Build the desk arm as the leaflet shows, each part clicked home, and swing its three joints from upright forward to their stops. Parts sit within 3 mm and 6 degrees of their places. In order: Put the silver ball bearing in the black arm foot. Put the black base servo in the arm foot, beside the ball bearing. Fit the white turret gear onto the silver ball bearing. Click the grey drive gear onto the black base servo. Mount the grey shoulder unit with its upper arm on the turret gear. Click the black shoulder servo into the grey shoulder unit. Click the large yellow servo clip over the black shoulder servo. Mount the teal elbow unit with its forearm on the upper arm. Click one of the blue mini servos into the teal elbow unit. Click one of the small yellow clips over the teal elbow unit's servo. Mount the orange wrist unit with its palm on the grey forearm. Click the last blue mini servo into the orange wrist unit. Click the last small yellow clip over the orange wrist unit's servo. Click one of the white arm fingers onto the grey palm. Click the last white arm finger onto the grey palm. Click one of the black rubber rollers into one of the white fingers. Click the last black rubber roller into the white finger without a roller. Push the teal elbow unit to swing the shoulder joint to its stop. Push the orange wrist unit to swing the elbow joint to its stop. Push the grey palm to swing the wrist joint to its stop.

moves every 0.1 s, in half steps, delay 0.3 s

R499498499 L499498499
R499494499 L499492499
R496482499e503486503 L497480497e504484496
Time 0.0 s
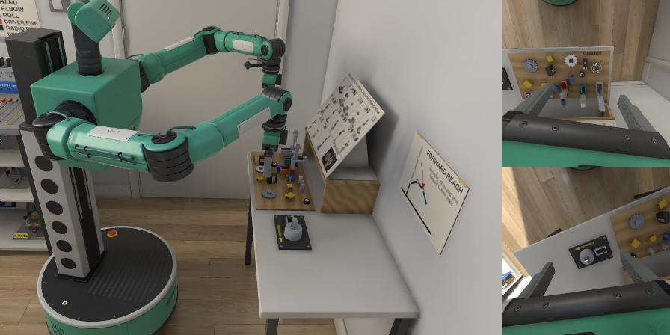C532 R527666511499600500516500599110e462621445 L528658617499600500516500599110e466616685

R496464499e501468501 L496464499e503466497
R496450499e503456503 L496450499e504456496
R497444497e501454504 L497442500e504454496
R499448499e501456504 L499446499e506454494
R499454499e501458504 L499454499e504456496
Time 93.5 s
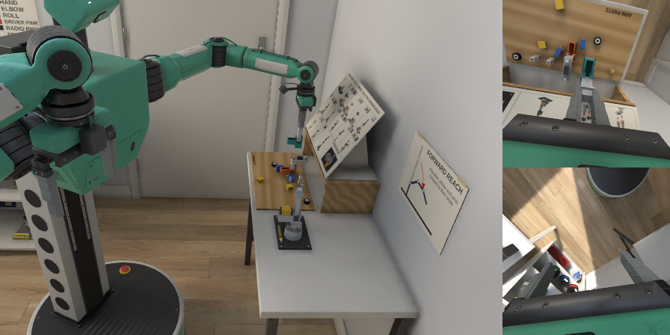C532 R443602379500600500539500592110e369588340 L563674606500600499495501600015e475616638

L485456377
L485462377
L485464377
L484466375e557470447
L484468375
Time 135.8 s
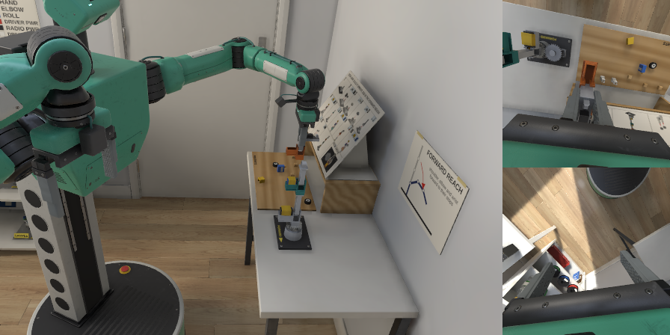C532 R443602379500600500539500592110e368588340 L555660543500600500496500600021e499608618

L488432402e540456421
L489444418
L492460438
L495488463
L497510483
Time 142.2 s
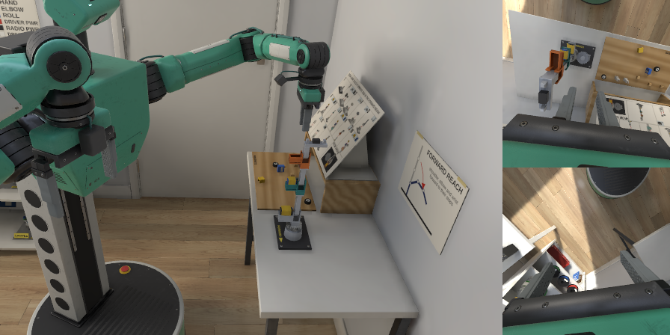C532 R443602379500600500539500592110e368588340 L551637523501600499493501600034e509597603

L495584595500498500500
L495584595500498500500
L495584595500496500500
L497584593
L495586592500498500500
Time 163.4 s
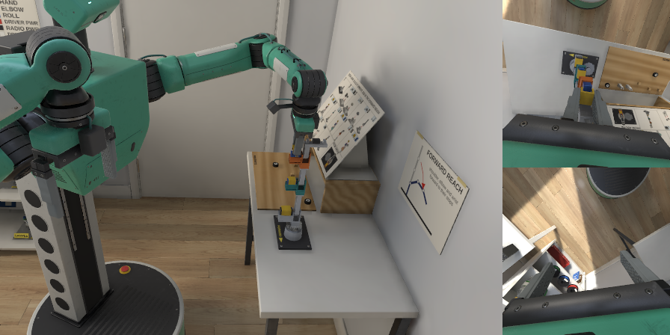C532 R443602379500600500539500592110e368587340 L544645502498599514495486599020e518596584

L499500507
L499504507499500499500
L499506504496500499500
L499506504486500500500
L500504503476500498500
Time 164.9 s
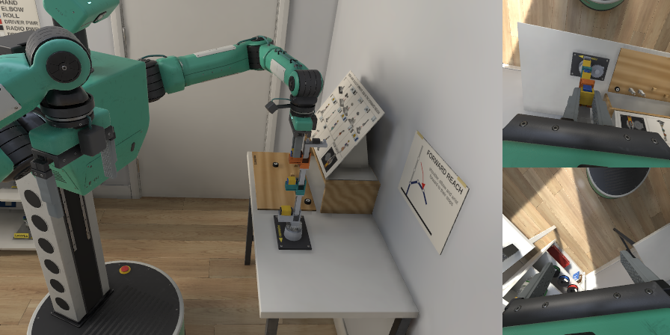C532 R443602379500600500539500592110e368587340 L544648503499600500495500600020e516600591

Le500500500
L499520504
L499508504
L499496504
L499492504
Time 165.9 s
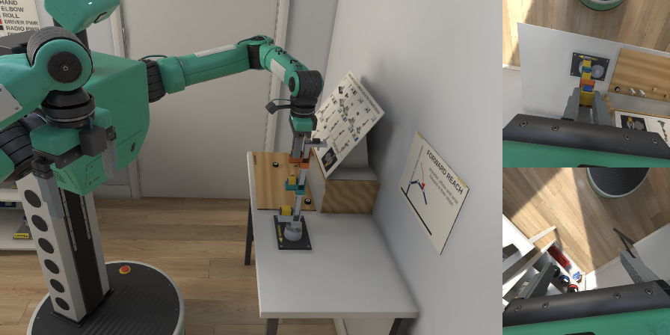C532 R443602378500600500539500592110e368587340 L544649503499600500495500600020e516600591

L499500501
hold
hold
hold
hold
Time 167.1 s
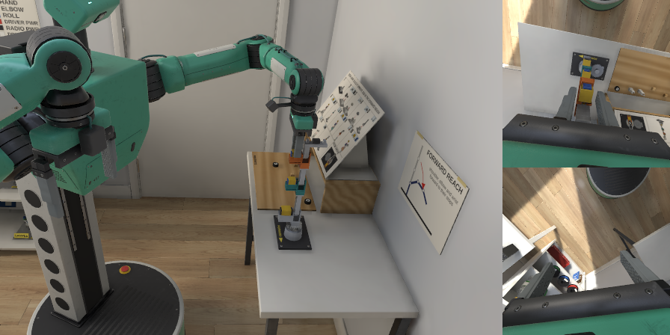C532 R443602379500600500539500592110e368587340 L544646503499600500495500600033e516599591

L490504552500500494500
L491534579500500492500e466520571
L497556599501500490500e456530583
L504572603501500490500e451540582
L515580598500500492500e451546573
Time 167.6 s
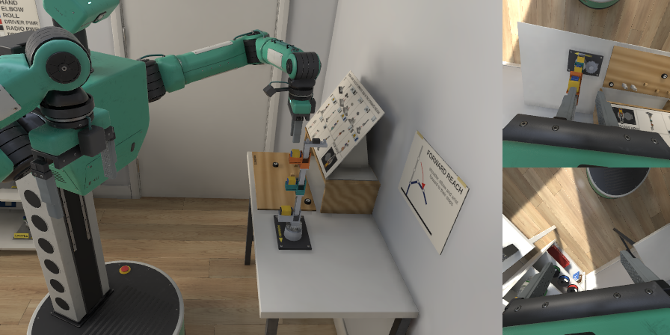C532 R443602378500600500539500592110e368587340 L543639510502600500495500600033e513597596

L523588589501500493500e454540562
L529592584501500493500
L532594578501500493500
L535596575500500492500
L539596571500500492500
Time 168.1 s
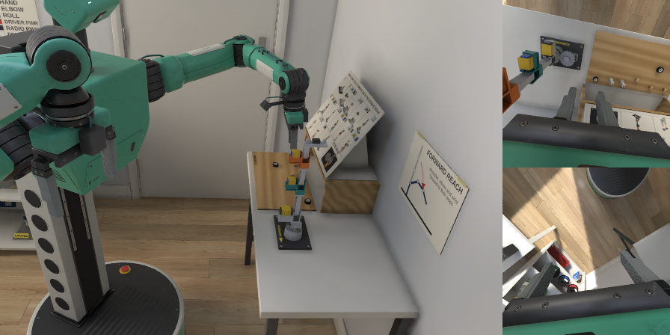C532 R443602379500600500539500592110e368587340 L547661536510599501495500600033e500607617

L543598567501500493500
L546598564501500493500
L546598558501500493500e501518499
L544590553501500493500e506516494
L537578543500500494500e510516490
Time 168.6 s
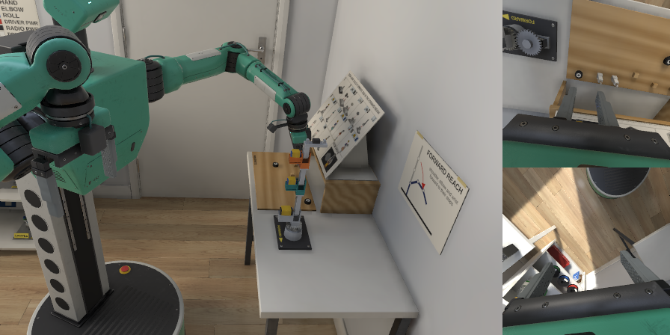C532 R443602379500600500539500592110e368587340 L558687555516599501495500600033e492616626

L522562526e510514490
L510546510500500497500e511512489
L503524503e507508493
Le503502497
hold
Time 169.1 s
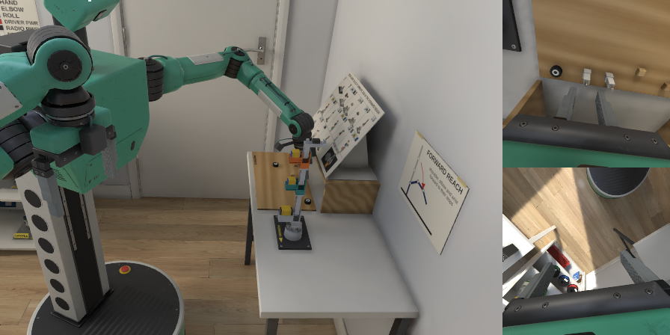C532 R443602379500600500539500592110e368587340 L567709566520598501495500600033e493620625

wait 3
L499498499
L500496497
L499496499
hold
hold
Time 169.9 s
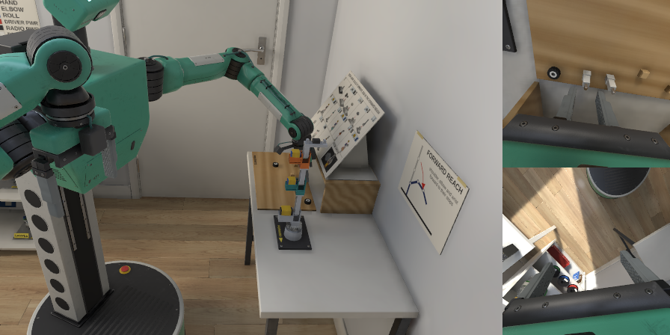C532 R443602379500600500539500592110e368587340 L568711566520598501495500600033e494621624

hold
L497512500500500500492
L496526499
L496538499
L496542499497502500500
L497534500
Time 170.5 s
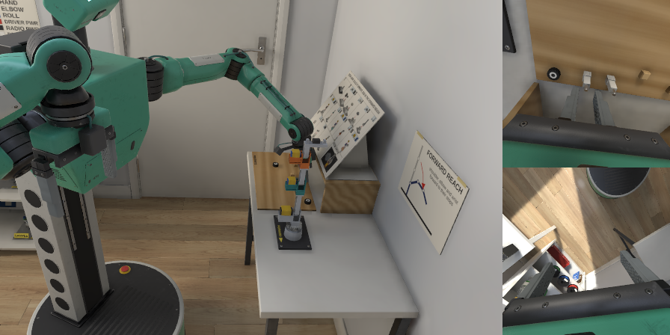C532 R443602379500600500539500592110e368587340 L568713566520598502495499600025e494621624

L499520501
L499508501
hold
L497498500
hold
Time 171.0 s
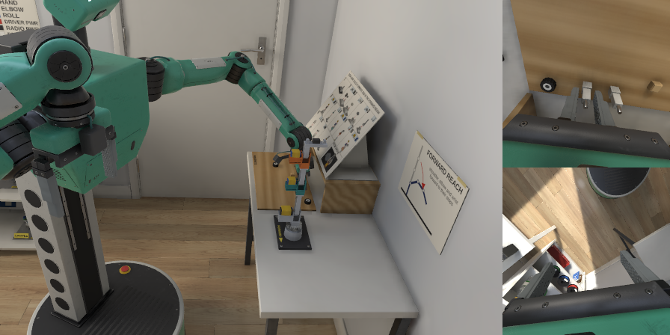C532 R443602379500600500539500592110e368587340 L567721566520598500495501600025e495624622

L499498499500500500475
hold
hold
hold
hold
hold
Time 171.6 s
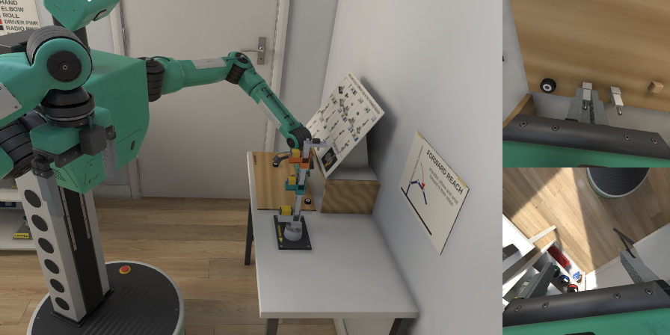C532 R443602379500600500539500592110e368587340 L567721565520598500495501600012e496624622

L499484501
L499466501
L499448499
L499438493
L497434480
L497432469e509478494
L496418453
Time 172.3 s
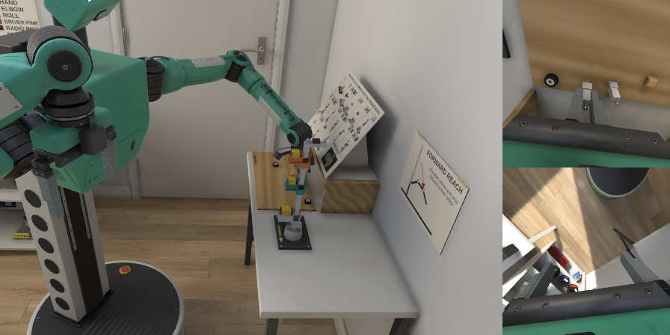C532 R443602379500600500539500592110e368587340 L567715566520598500496501600012e494623624

L496402442501498499500
L496394436
L496392434
L496394434
L496394434e531470466
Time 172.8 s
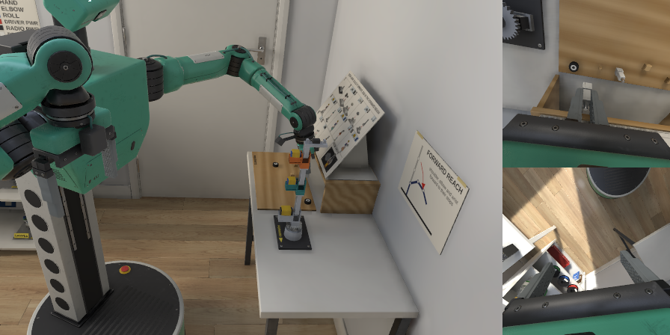C532 R443602379500600500539500592110e368587340 L567695556521598501495500600012e495617623

L496394434e536462456
L495394432
L495396432
L495394429
L495398429
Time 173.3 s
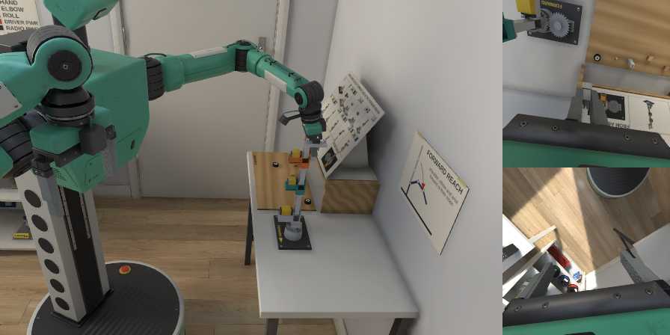C532 R443602379500600500539500592110e368587340 L566666538521598501495500600012e502610615

L496398428e533452437
L495398426e530446431
L495402429e526448429
L496418439500498500500
L497440452
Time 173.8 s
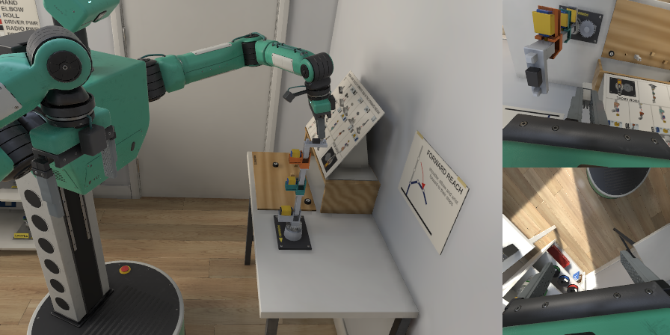C532 R443602379500600500539500592110e368587340 L565639519521598501495500600012e511599600

L496480470
L496514484
L499534496
L500538500
L499524501
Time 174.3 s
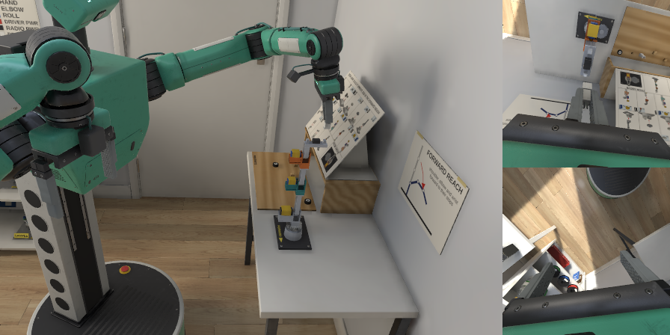C532 R443602378500600500539500592110e368587340 L564621504520598502494499600012e516590586

hold
hold
hold
hold
L499500504
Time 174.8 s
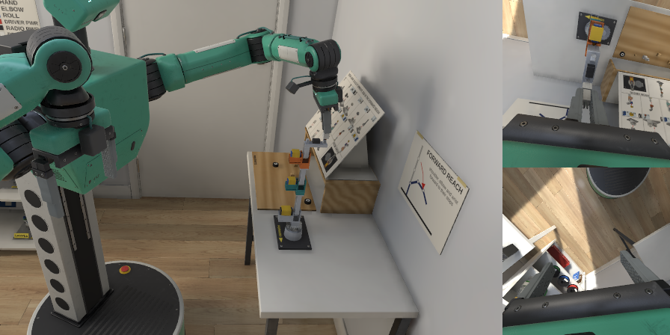C532 R443602379500600500539500592110e368587340 L564628503520598502494500600012e517593586

hold
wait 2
L497502503
L497504503499500499500
L499508501
L499508501
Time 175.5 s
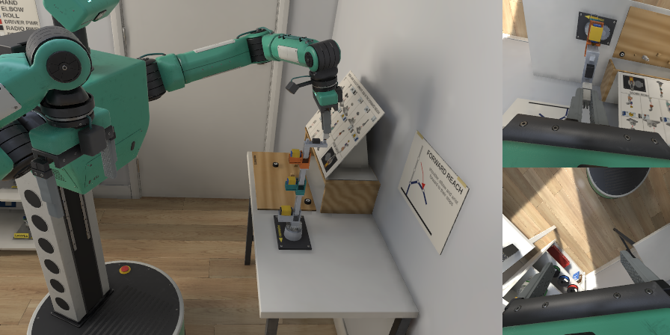C532 R443602379500600500539500592110e368587340 L564628503521598502494500600012e516593587

L499510501
L499510501
hold
hold
hold
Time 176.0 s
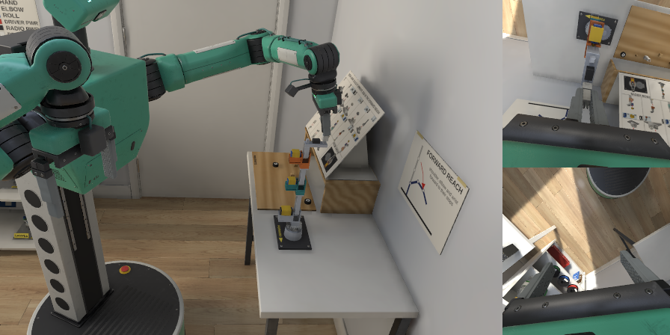C532 R443602379500600500539500592110e368587340 L564630503521598501494500600012e516594587

L499504501
L499508501
L499512501
L497516503
L497522503e500504503
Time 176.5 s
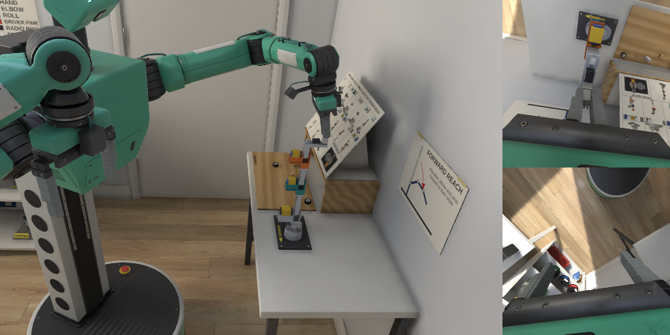C532 R443602379500600500539500592110e368587340 L564632503521598501494500600012e517595587

L500524503
L500524503
L500522503
L500510503
L500498503
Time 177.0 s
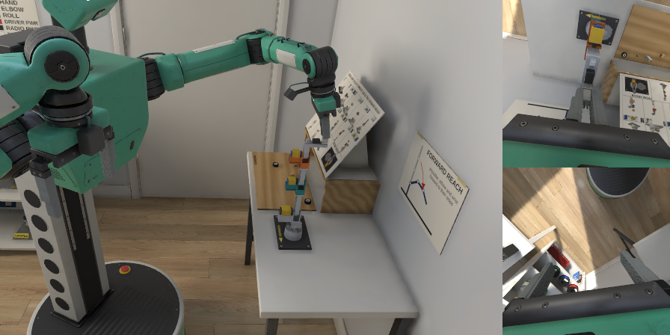C532 R442602379500600500539500592110e368587340 L564632503522598501494501600012e516594588

L499494501
hold
L497494503
hold
hold
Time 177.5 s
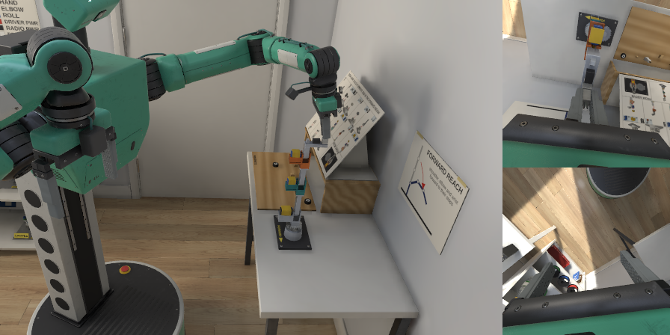C532 R443602379500600500539500592110e368587340 L564632503520598501494500600012e517594587

L499496501500500500513
L499498501
hold
hold
hold
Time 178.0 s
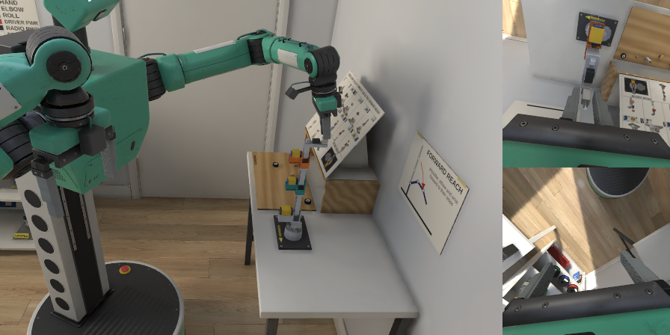C532 R443602379500600500539500592110e368587340 L564632503520598501494500600025e516594588

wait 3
L499478501
L499456501
L499432501
L499422504e496468487
L497444514e493474499
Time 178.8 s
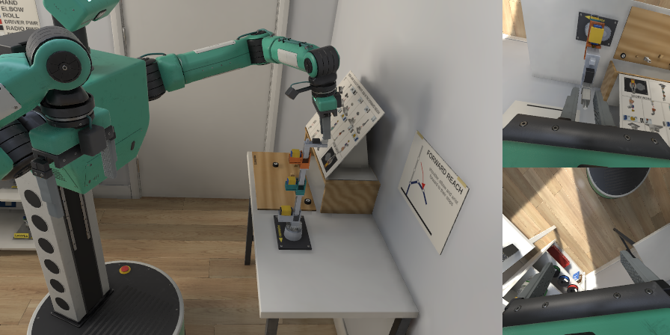C532 R443602379500600500539500592110e368587340 L564631504520598501494500600025e516594587

L497482525
L500522548
L502550568
L502568582
L501580589
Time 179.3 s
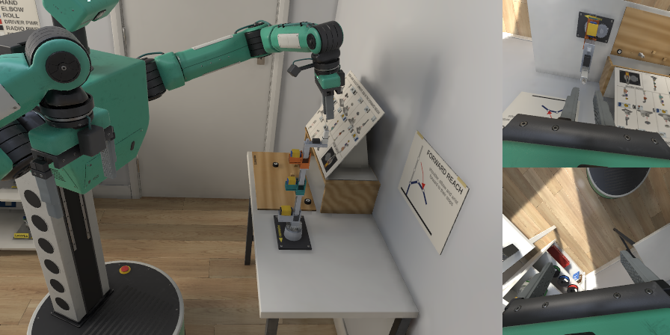C532 R442602378500600500539500592110e368587340 L564617506521598501494500600025e515588587

L499586591
L499590588e463538565
L499592585
L498592581500502500500
L500594579
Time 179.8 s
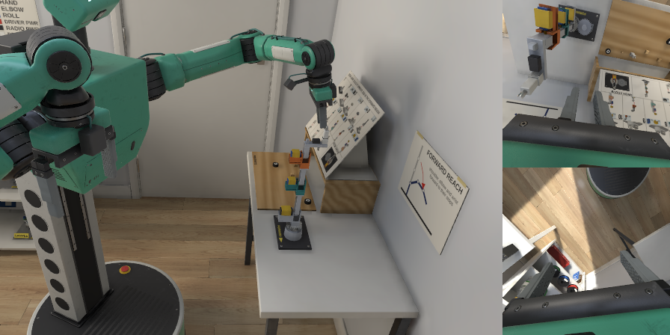C532 R443602379500600500539500592110e368587340 L565636527521598501494500600025e508600606

L501596578
L500598576
L500598574
L500598571e469518525
L500602571
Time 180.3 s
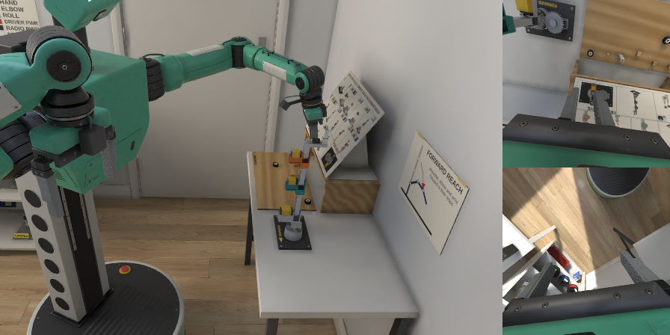C532 R443602379500600500539500592110e368587340 L566662548520598501495500600025e497610621

L500602568
L498602566
L500592559
L498580549
L498562530
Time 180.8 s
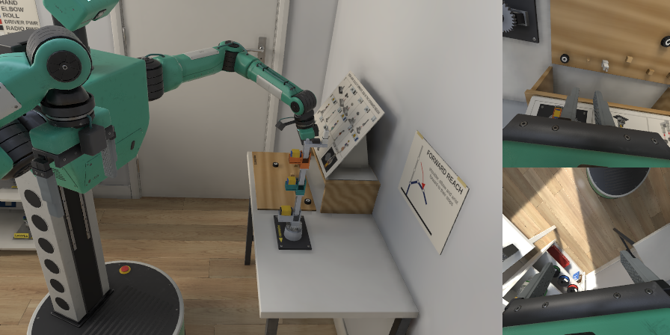C532 R443602379500600500539500592110e368587340 L566690567520598500495501600025e488616629

L497544514
L499522504
hold
hold
hold
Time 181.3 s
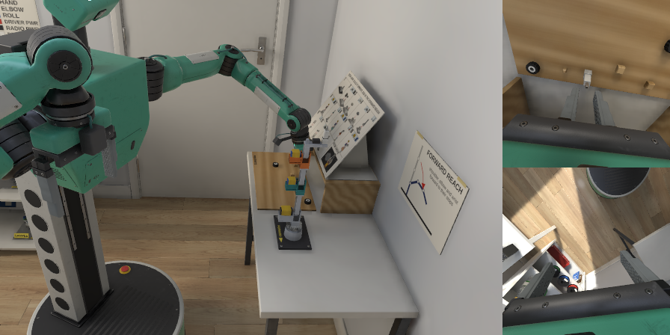C532 R443602379500600500539500592110e368587340 L567710578520598500495501600025e487620630

hold
hold
L499496496
hold
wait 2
L497512500
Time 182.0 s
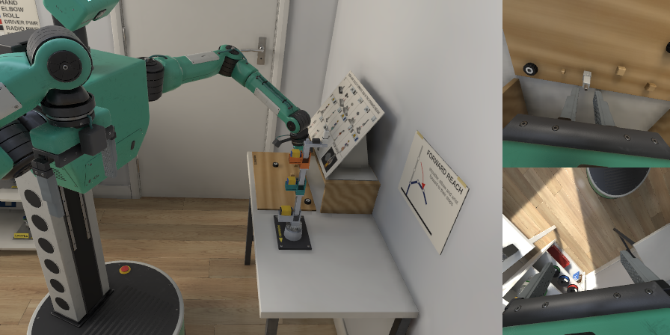C532 R443602379500600500539500592110e368587340 L567711578520598500494501600025e487621630

L499526501500502500500
L499538501e516506487
L499542501e517508486
L499534501e516506487
L497522500e509508492
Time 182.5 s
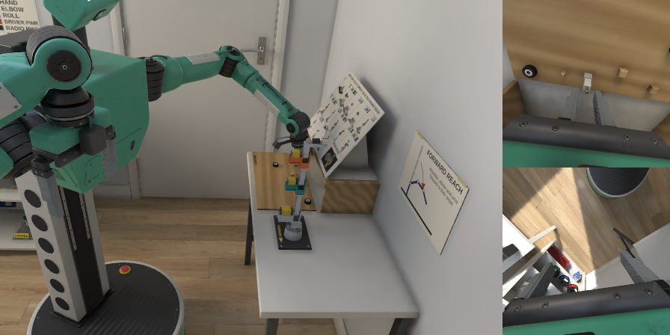C532 R443602379500600500539500592110e368587340 L567713578520598500495501600025e488621629

Le504506496
hold
hold
hold
L497498500500500500475
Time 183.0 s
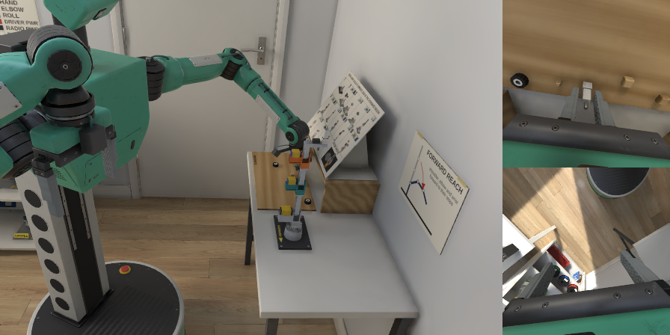C532 R443602379500600500539500592110e368586340 L567721578520598500495501600025e490623627

hold
hold
L500498500
hold
hold
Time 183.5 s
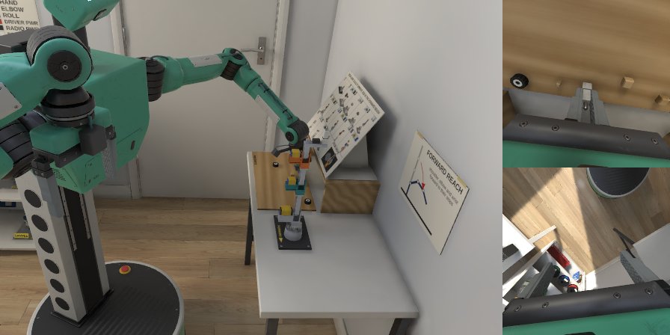C532 R443602379500600500539500592110e368587340 L567721578520598500495501600012e490623627

hold
L497484500
L497468500
L499452499
L499444496
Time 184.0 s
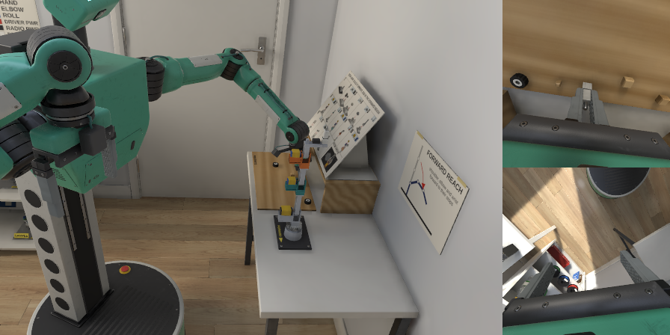C532 R443602379500600500539500592110e368587340 L567721578520598500495501600012e490623627

L496444487
L494444475
L490432456
L488414442e514480492
L485404431501498501500
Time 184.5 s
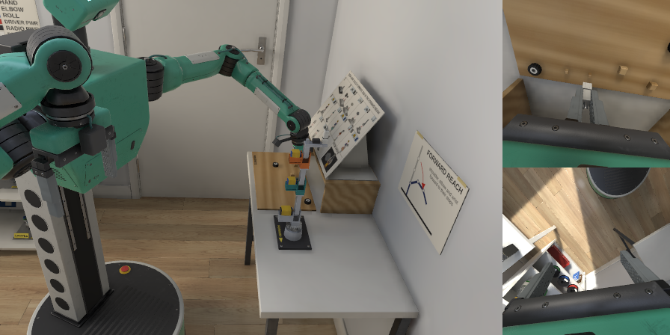C532 R443602379500600500539500592110e368587340 L566708576520598500495501600012e487620630

L485400428
L483402426
L485404425499500501500
L485404422
L484404421e538470462
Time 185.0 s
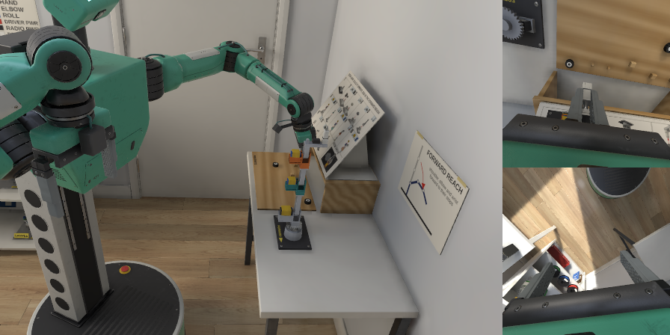C532 R443602379500600500539500592110e368587340 L563685560520598501495500600012e490616628

L483406424
L482406422
L484406421
L484406421499498501500
L484408421e540454438
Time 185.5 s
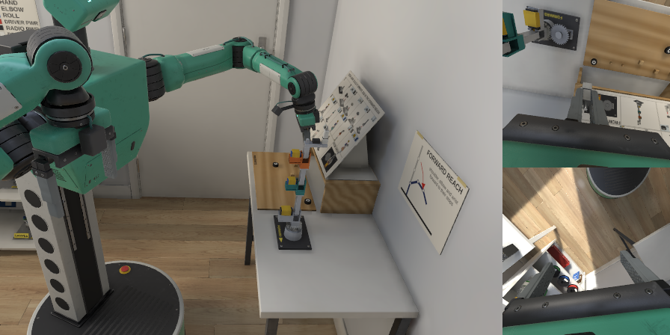C532 R443602379500600500539500592110e368587340 L559659539520598501495500600012e498609619

L484408421
L484408421
L482414425
L483426435
L489444449
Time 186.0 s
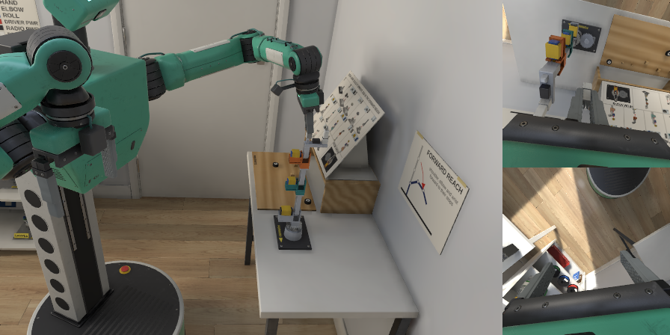C532 R443602379500600500539500592110e368587340 L555635517519598501494500600012e509598604

L492480466e510482468
L494514480e506498486
L496534493e506512494
L497536500e504516501
L499524501
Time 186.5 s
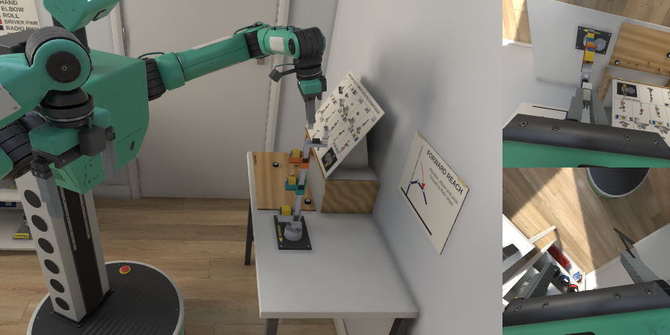C532 R442602378500600500539500592110e368587340 L552622503519598501494500600012e514590590

hold
hold
hold
hold
hold
L499498504
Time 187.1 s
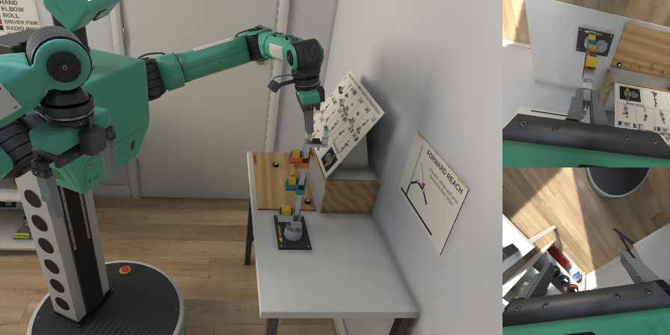C532 R442602379500600500539500592110e368587340 L551628502519598501494500600012e515592590

hold
L499498504
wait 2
L497502503
L497506503500500497500
L497508503
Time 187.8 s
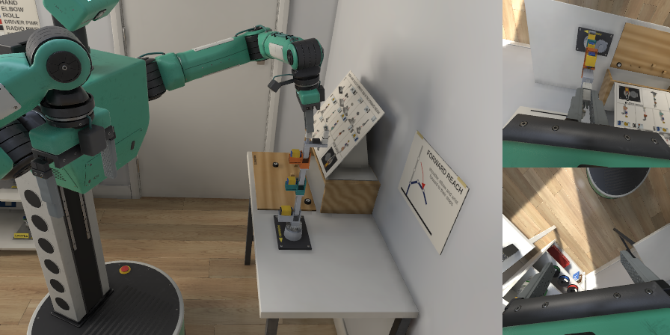C532 R443602379500600500539500592110e368587340 L552628503519598501494500600012e515592590

L497508503
L499510501
L499510501
L499506501
hold
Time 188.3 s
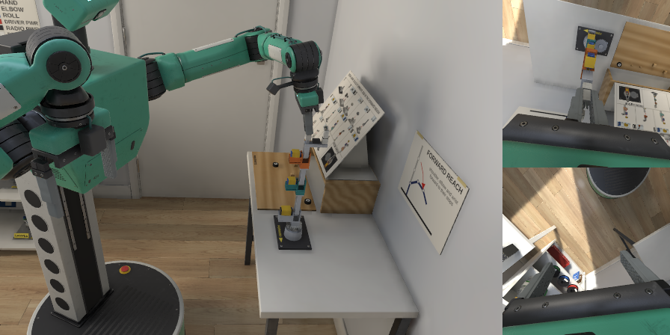C532 R443602379500600500539500592110e368587340 L551630503520598501494501600012e515593591

hold
L499504501
L499508501
L497512503
L497516503
L500522503
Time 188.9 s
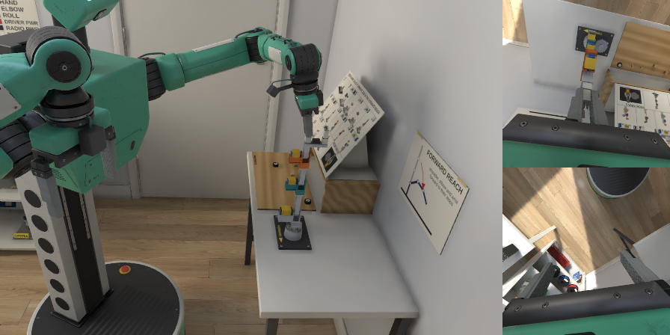C532 R443602379500600500539500592110e368587340 L552632503520598501494501600012e515594591

L500526503
hold
L500522503
L500510503
L500498503
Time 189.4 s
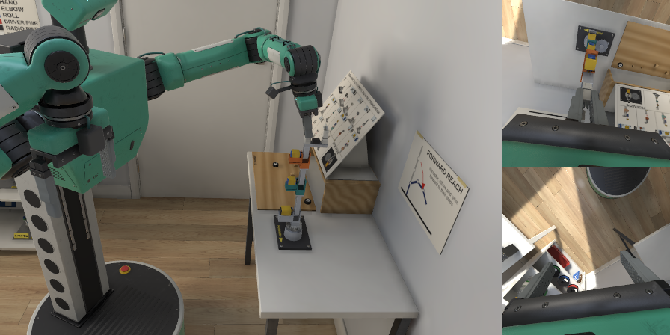C532 R442602379500600500539500592110e368587340 L551632503521598500494501600012e515594591

L500494503
hold
hold
hold
L499496501500500500513
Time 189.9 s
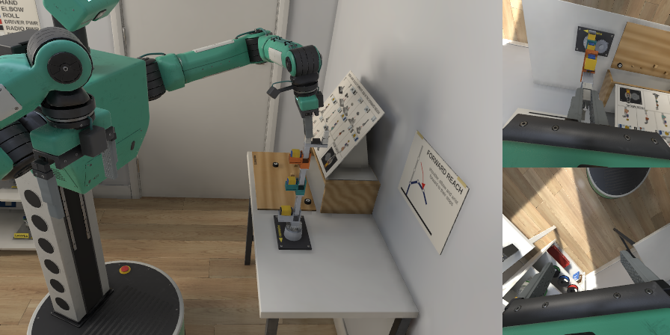C532 R443602378500600500539500592110e368587340 L552632503520598501494500600012e515594591

L499498501
hold
hold
hold
hold
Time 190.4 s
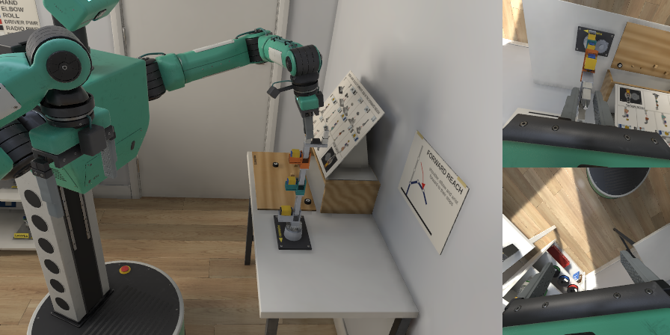C532 R443602379500600500539500592110e368587340 L552632503520598501494501600025e515594591

hold
L499480501500500500513
L499458501e497476491
L499434501
L497422503
L497438511
L498468524
